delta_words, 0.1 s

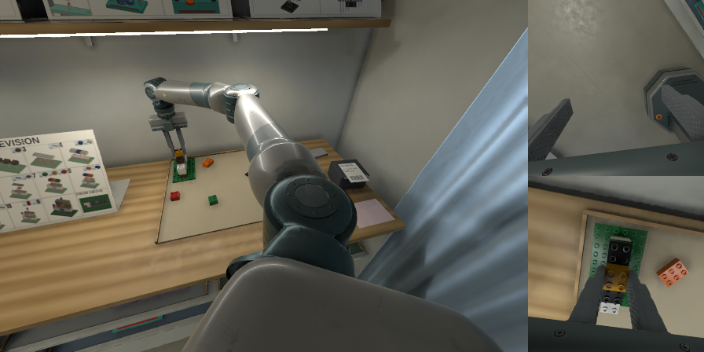R -372 478 705, -1 100 -1, 96 1 29, 31. L -568 154 -417, 0 100 0, 30 0 95, 128. Base. Head -72 41. Camera 578, 0 66 75, 100 0 0

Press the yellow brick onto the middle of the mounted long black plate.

R right 1 down 4 near 1 tipaway 0 close 30 L away 1 tipaway 0 B500500500
